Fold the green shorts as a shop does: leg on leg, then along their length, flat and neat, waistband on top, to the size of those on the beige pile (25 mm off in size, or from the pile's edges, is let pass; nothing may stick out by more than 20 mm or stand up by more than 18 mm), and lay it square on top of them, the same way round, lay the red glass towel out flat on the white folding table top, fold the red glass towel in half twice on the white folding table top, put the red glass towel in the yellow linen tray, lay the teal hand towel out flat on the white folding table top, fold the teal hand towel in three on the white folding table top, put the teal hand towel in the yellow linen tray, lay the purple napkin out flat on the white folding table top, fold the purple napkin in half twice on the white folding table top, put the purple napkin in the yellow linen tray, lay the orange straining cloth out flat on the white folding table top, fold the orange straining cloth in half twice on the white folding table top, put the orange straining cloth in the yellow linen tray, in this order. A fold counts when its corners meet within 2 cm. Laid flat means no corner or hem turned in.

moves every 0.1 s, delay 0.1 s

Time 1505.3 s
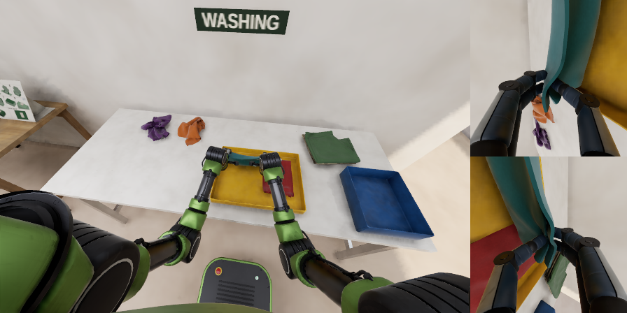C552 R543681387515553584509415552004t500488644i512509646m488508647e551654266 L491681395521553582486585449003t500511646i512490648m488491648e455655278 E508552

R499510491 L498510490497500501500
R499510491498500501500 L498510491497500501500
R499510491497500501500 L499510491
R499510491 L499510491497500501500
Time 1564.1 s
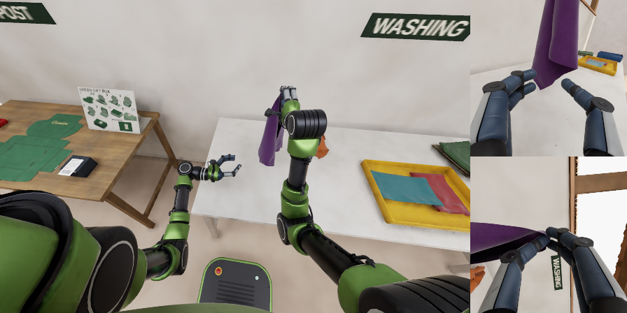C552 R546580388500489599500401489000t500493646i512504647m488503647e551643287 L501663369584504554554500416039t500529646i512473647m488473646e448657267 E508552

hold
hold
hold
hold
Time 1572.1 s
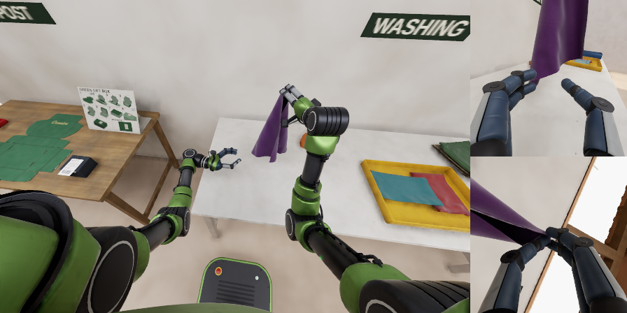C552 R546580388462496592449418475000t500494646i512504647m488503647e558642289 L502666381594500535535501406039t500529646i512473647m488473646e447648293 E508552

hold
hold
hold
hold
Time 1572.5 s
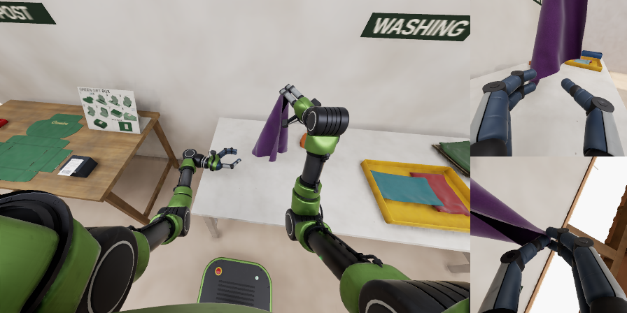C552 R546580388462496592449418475000t500494646i512504647m488503647e558642289 L502667381594500535535501406039t500529646i512473647m488473646e447648293 E508552

hold
hold
hold
hold
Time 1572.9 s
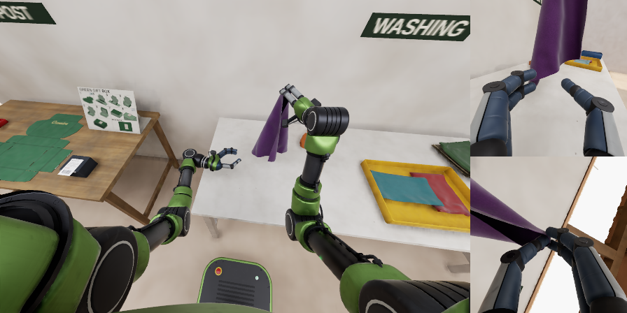C552 R546580388462496592449418475000t500494646i512504647m488503647e558642289 L502666381594500535535501406039t500529646i512473647m488473646e447648293 E508552

L503498496500501500500
L507496493500502500500
L512494489500503500500
L516493486500504500500
L519492484499505500500
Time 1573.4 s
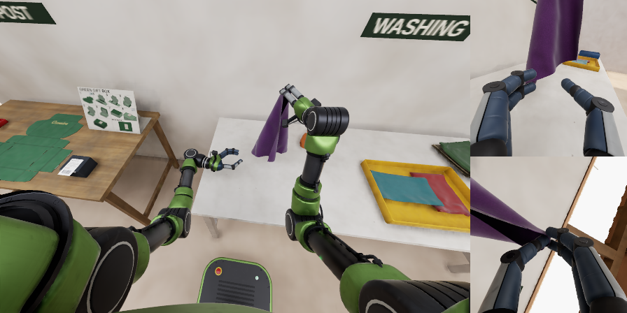C552 R546580388462496592449418476000t500494646i512504647m488503647e558642289 L505665379594500533533501406039t500529646i512473647m488473646e447649292 E508552

L520492485499505500500t500499499i500501499m500501500
L521492486500505500500
L522492487500505500500m500500501
L523493489500505500500t500499500m500501500
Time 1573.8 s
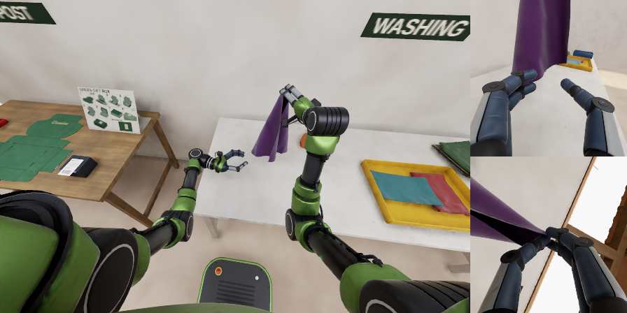C552 R546580388462496592449418475000t500494646i512504647m488503647e558642289 L512663374596500528528500404037t500528645i512474646m488473646e449650290 E508552

L524494490500505500500
L525495492500505499500m500501500
L525495494500505500500
L525496496500506500500t500497500i500503500m500503500
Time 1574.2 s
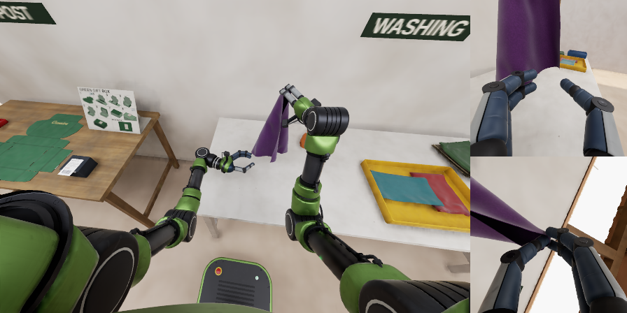C552 R546580388462496592449418476000t500494646i512504647m488503647e558642289 L520661371598500522522500402036t500527645i512474646m488474647e452650290 E508552

L525496496500506500500t500501500i500499500m500501500
L525497496500506500500t500500501i500500501
L525497496500505500500t500499500i500500501m500501500
L521497497500504500500t500499500i500501500m500499500
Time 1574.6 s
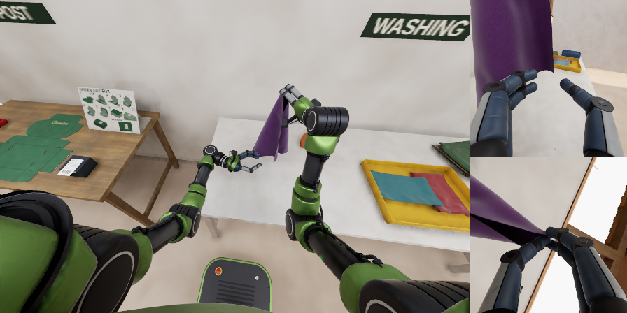C552 R546580388462496592449418476000t500494646i512504647m488503647e558642289 L529660370599500515515500401035t500527646i512474647m488475647e455648294 E508552

L516498497500503500500m500499500
L509498498m500499500
hold
hold
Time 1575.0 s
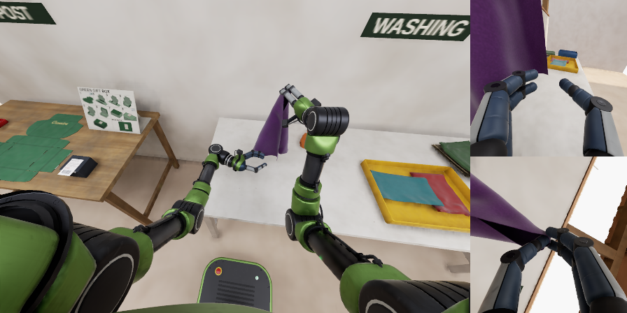C552 R546580388462496592449418476000t500494646i512504647m488503647e558642289 L534660369599500511511500401034t500526645i512475646m488474647e458646296 E508552

Lm500501500
hold
hold
L500500499
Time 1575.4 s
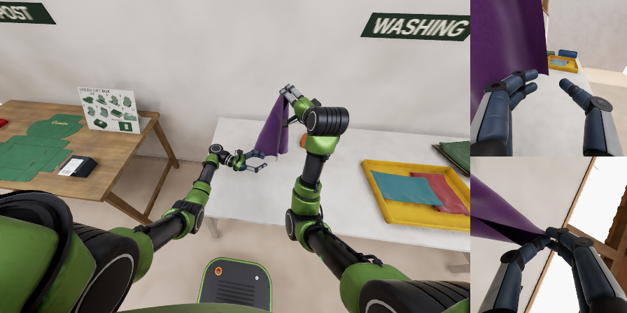C552 R546580388462496592449418475000t500494646i512504647m488503647e558642289 L534660369599500511511500401033t500526645i512475646m488475647e458646296 E508552

hold
hold
hold
hold
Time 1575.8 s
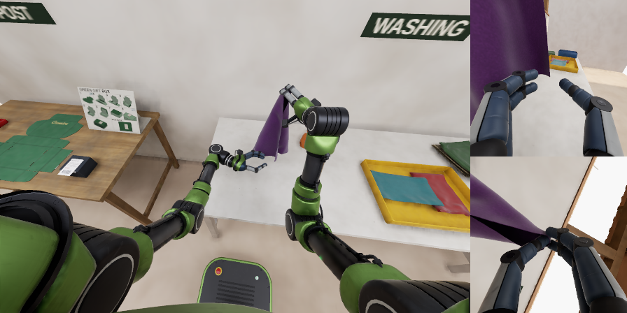C552 R546580388462496592449418476000t500494646i512504647m488503647e558642289 L534660369599500511511500401033t500526645i512475646m488475647e458646296 E508552

hold
hold
hold
hold
hold
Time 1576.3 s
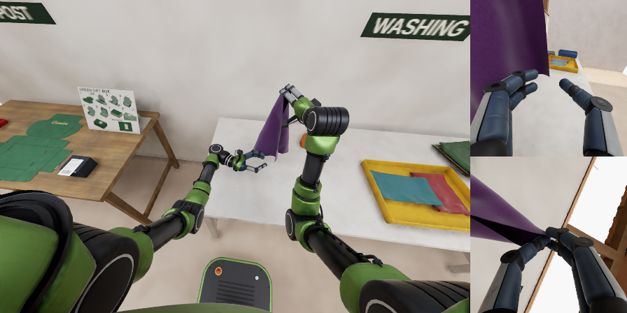C552 R546580388462496592449418475000t500494646i512504647m488503647e558642289 L534660369599500511511500401033t500526645i512475646m488475647e458646296 E508552

hold
hold
hold
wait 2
L500499498500498500500
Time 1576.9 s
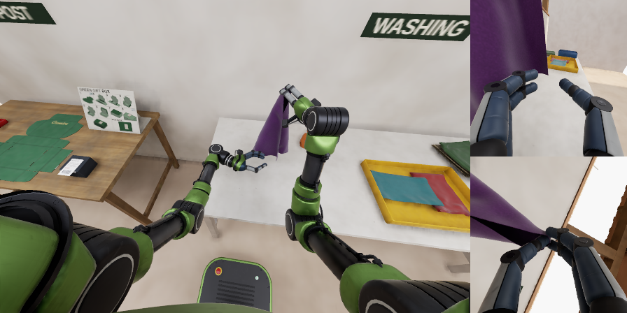C552 R546580388462496592449418475000t500494646i512504647m488503647e558642289 L534660369599500511511500401033t500526645i512475646m488475647e458646296 E508552

L501499497500496500500
L503499496500493500500
L504499495501491500500t500501500i500499500m500499500
L505499494501489500500
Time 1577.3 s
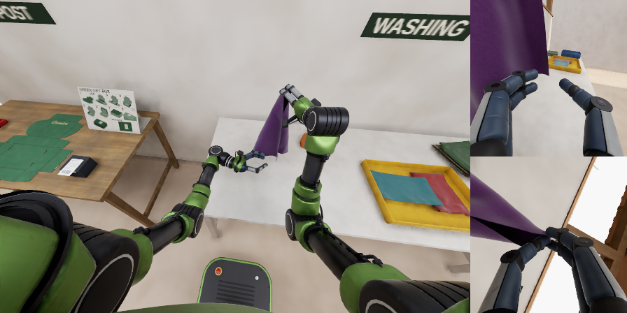C552 R546580388462496592449418475000t500494646i512504647m488503647e558642289 L535660369599500517517500401033t500526645i512475646m488475647e458647293 E508552

L504498494500489500500
L504499495500488500500
L504499495500488499500
L505499494500488499500
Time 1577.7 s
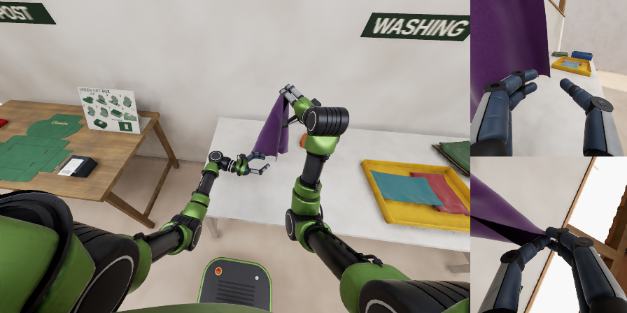C552 R546580388462496592449418475000t500494646i512504647m488503647e558642289 L537660368595501530530500405035t500527645i512475646m488474647e457652285 E508552

L505499494500489499500t500501500i500499500
L505499494501489500500
L504499495501489500500
L503499495500490500500
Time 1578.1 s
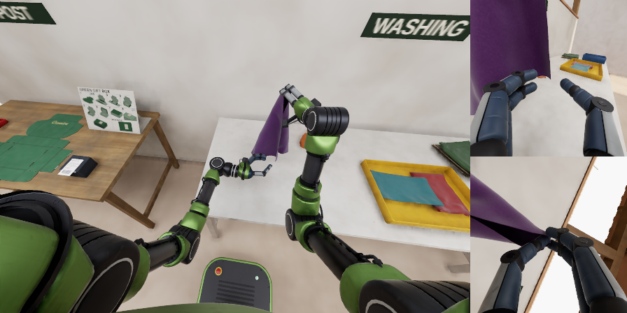C552 R546580388462496592449418475000t500494646i512504647m488503647e558642289 L538660366590500543543500410036t500527645i512474646m488474647e455654276 E508552

L502499496500492500500
hold
hold
L500499499
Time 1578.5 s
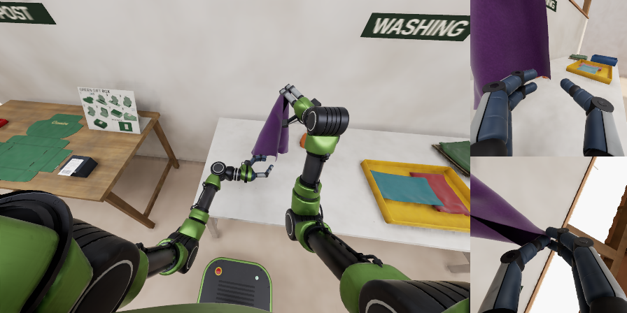C552 R546580388462496592449418475000t500494646i512504647m488503647e558642289 L539659366586500550550500414036t500528645i512474646m488474647e454656270 E508552

hold
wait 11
L502499499500499500500
L505499499500497500500
L509500500500495500500
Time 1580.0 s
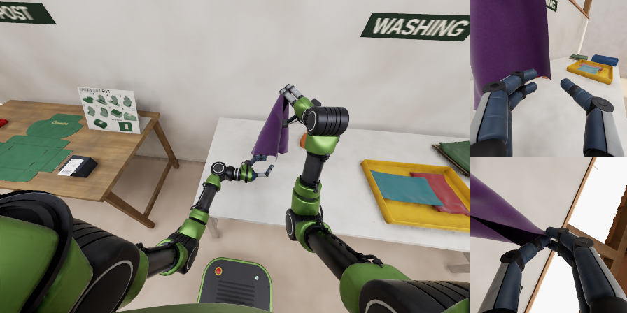C552 R546580388462496592449418476000t500494646i512504647m488503647e558642289 L539659366586500551551500414036t500528645i512474646m488474647e454656270 E508552

L511500500500494500500t500499500i500501500m500501500
L512500501500493500500m500500499
L512500501500492500500m500499500
L512500502500492500500m500499500
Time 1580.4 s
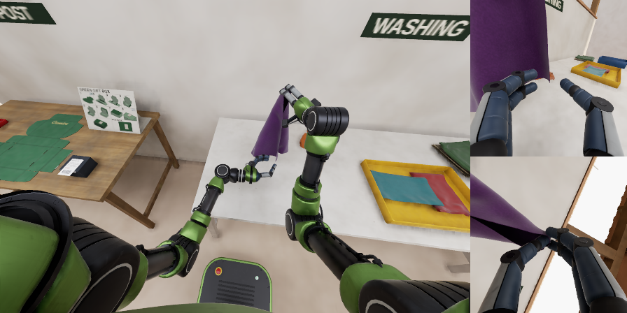C552 R546580388462496592449418475000t500494646i512504647m488503647e558642289 L543659367582500557557500418035t500527645i512474646m488475646e455656269 E508552

L512500502500492500500
L512499503500492500500t500496499i500503499m500503499
L511499504500491500500t500498500i500502500m500503500
L510499505500491500500t500497500i500502500
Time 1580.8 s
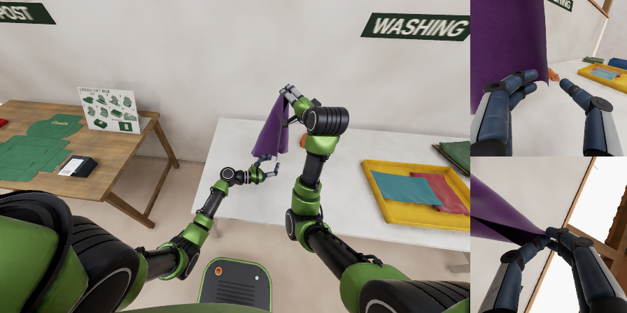C552 R546580388462496592449418475000t500494646i512504647m488503647e558642289 L547660368576500565565500424033t500525645i512476646m488475646e456657267 E508552

L509499506500492500500i500502501
L509499507500492500500t500498500i500502500m500501500
L508499508500493500500t500494498i500505499m500504499
L507499507500494500500t500499500i500501500m500501500
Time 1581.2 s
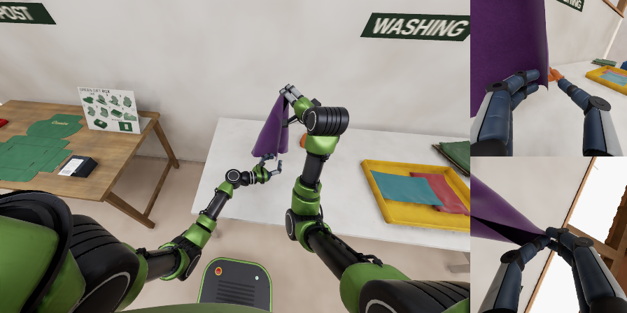C552 R546580388462496592449418475000t500494646i512504647m488503647e558642289 L551660371569500573573500431028t500523645i512478647m488477646e457656267 E508552

L504499505501496500500t500495499i500504499m500504499
L502499502501497500500t500500501i500501500m500500501
Lt500495499i500505499m500504499
Lt500503501i500499501m500499501
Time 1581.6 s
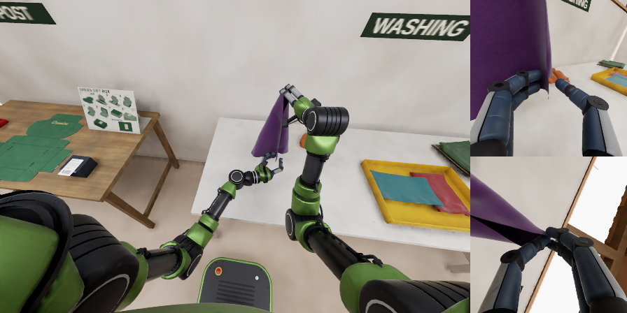C552 R546580388462496592449418476000t500494646i512504647m488503647e558642289 L552660373565500576576501435022t500519645i512481646m488479646e458656267 E508552

L500499499i500498501
hold
Lt500497500i500504500m500503500
Lt500496500m500505500
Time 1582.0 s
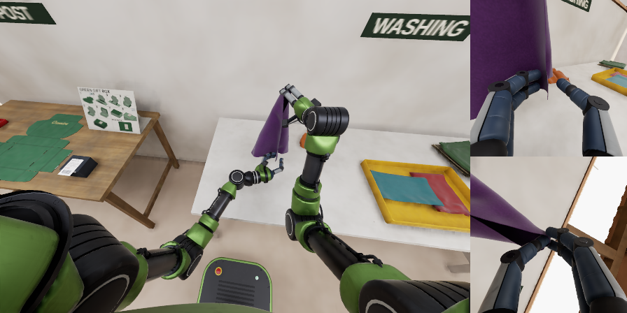C552 R546580388462496592449418475000t500494646i512504647m488503647e558642289 L552659373565500576576501435025t500522645i512480647m488479647e458656267 E508552

Lt500495500i500505500m500505500
Lt500496500i500505500m500505500
Lt500496500i500505500m500505500
Lt500496500i500505500m500505500
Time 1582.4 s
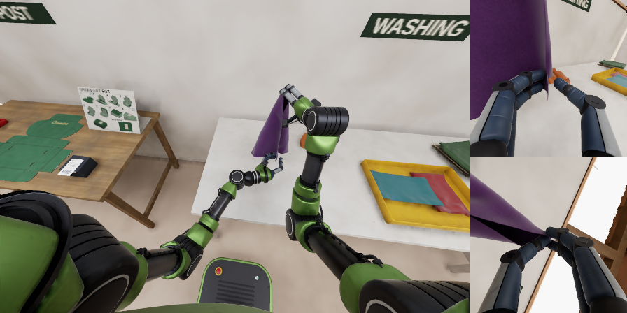C552 R546580388462496592449418475000t500494646i512504647m488503647e558642289 L552659373565500576576501435014t500516645i512486647m488485647e458656267 E508552

Lt500496500i500505500m500505500
Lt500496500i500505500m500505500
Lt500496500i500505500m500505500
Lt500496500i500505500m500505500
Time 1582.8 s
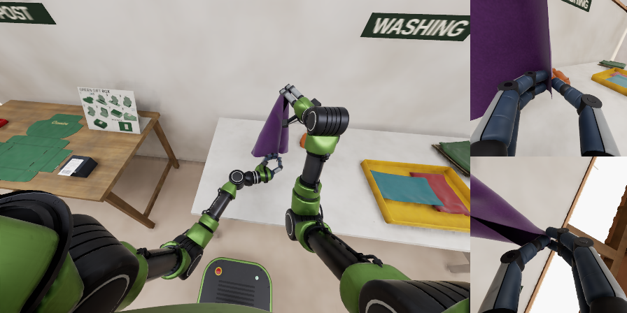C552 R546580388462496592449418475000t500494646i512504647m488503647e558642289 L552659373565500576576501435004t500512645i512491647m488490647e458656267 E508552

Lt500496500i500505500m500505500
Lt500496500i500505500m500505500
Lt500495500i500506500m500506500
Lt500495500
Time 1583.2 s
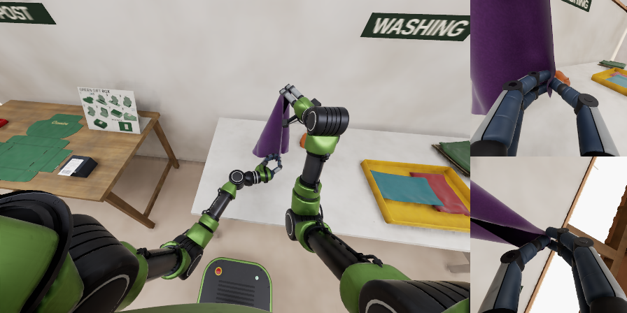C552 R546580388462496592449418475000t500494646i512504647m488503647e558642289 L552659373565500576576501435000t500508646i512495647m488495647e458656267 E508552

Lt500496500m500505499
Lt500493497i500507497m500507497
Lt500487494i500511495m500511495
Lt500483491i500514493m500514493
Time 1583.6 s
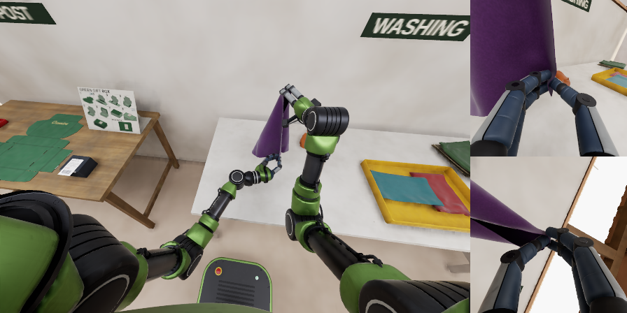C552 R546580388462496592449418475000t500494646i512504647m488503647e558642289 L552659373565500576576501435000t500508647i512496648m488495648e458656267 E508552

Lt500484492
hold
hold
hold
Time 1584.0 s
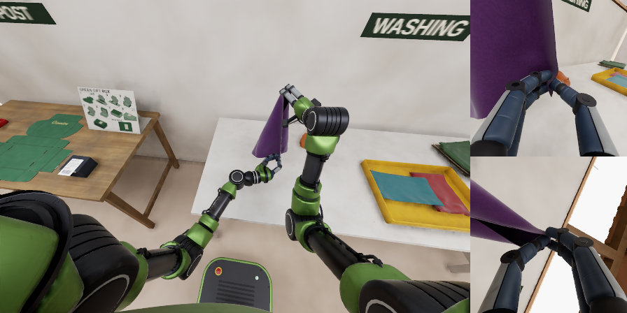C552 R546580388462496592449418476000t500493646i512504647m488503647e558642289 L552659373565500576576501435000t500507646i512497648m488496648e458656267 E508552

hold
hold
L499500499
hold
